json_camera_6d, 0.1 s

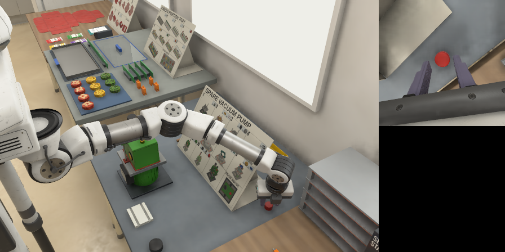R 279 265 1157, 3 62 79, 100 -1 -3, 40. Base. Camera 953, -3 -80 -60
{"arm": {"position": [0.279, 0.265, 1.157], "rotation": [0.009, -0.787, 0.617, 0.999, -0.012, -0.031], "gripper": 0.040}, "base": [0.000, 0.000, 0.000]}

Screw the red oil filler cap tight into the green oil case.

{"arm": {"position": [0.280, 0.273, 1.167], "rotation": [0.010, -0.788, 0.616, 0.999, -0.013, -0.032], "gripper": 0.040}, "base": [0.000, 0.000, 0.000]}
